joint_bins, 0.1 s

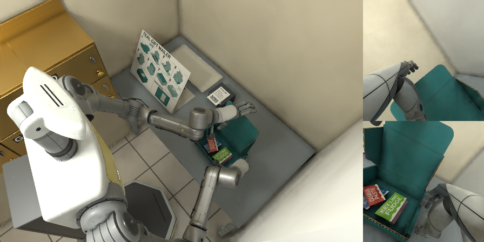R joints 18 22 -41 93 12 -56 42, 610 -119 892, -2 17 -98, 99 16 0, 49, tips 13 18 134, 25 82 135, 7 84 135, -11 85 131. L joints 26 13 -44 96 -22 -59 57, 688 28 1068, 47 -7 -88, -88 9 -47, 104, tips 6 39 115, 24 -142 112, 7 -142 113, -12 -143 109. Torso joints 941. Base. Camera 223 -366 2146, 19 42 -89, 89 -45 -2

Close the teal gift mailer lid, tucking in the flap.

128 128 128 128 128 128 128 127 128 128 128 128 128 128 128 128 128 128 128 128 136 127 130 112 133 134 128 255 128 128 128 128 128 128 128 128 128 128 128 128 128 128 128 128
